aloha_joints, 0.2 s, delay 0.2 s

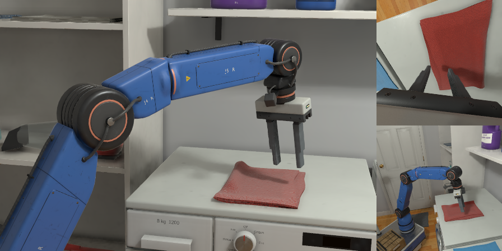R joints 87 25 59 1 84 -20, 313 -889 927, 3 -21 -98, 92 38 -5, 53. Camera -742 82 1319, 83 -52 -21, -53 -85 1
[1.527, 0.428, 1.037, 0.023, 1.459, -0.353, 0.42]

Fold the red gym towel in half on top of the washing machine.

[1.464, 0.484, 0.993, -0.015, 1.306, -0.052, 0.34]
